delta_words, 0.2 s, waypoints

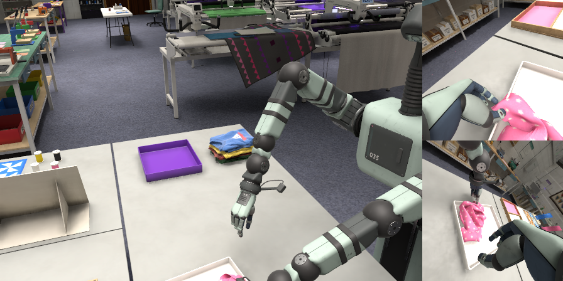R 83 723 867, 0 100 0, -57 0 -82, 18, tips 13 18 104, 13 61 106, 5 36 62, -9 33 56. L 48 861 608, -45 78 43, 12 -42 90, 6, tips 15 -25 104, 14 -50 103, 6 -37 60, -8 -34 53. Base. Camera 893, -1 44 90, 100 3 0

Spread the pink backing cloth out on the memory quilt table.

R right 0t500499500i500500500m500500500r500500500 L right 1 away 1 tipaway 0 close 6t499489497i501507498m500500497r500500499 B500500500
